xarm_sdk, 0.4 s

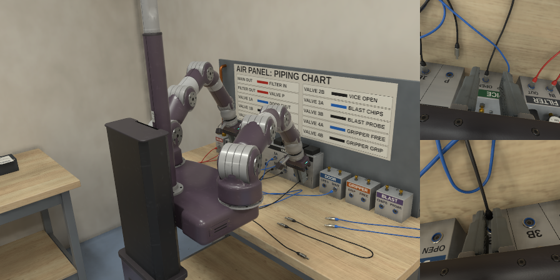R 631 41 49, 33 0 -94, 1 100 1, 11. L 564 371 137, 25 -1 -97, 3 100 0, 32. Base. Camera -620 -929 802, 58 74 -34, 77 -63 -6
right.set_servo_cartesian([631.1, 41.0, 49.4, 179.5, 19.3, 179.3])
right.set_gripper_position(104)
left.set_servo_cartesian([564.1, 370.6, 136.6, -179.9, 14.4, 178.3])
left.set_gripper_position(285)
base.move(0.0, 0.0, 0.0)

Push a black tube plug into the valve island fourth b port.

right.set_servo_cartesian([636.8, 40.8, 50.0, 179.4, 20.2, 179.3])
right.set_gripper_position(0)
left.set_servo_cartesian([564.9, 370.3, 136.2, -179.8, 14.4, 178.3])
